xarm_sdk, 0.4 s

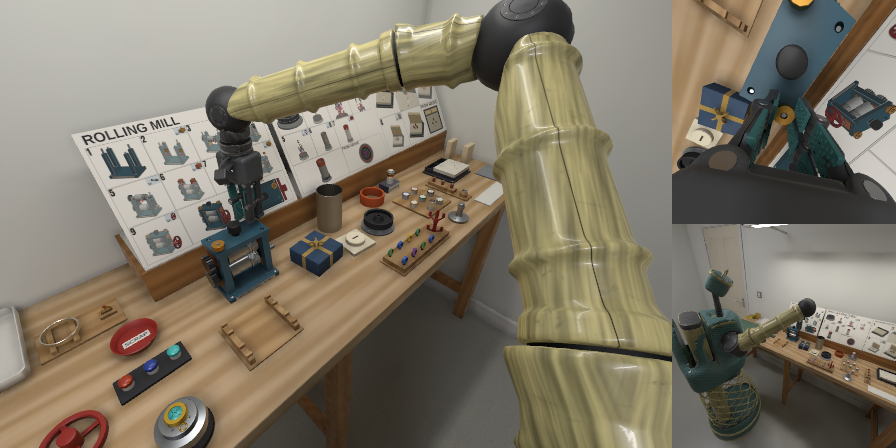R 773 -123 166, 0 0 -100, 83 56 0, 22. Base. Head -26 35. Camera 129 -38 568, 73 -36 -58, -44 -90 0
arm.set_servo_cartesian([772.6, -122.7, 165.7, 179.7, -0.2, 124.2])
arm.set_gripper_position(171)
base.move(0.0, 0.0, 0.0)
head.move(-25.8, 35.4)

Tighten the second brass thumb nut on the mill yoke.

arm.set_servo_cartesian([772.3, -124.0, 164.6, 180.1, 0.1, 82.2])
arm.set_gripper_position(136)
head.move(-25.7, 35.4)
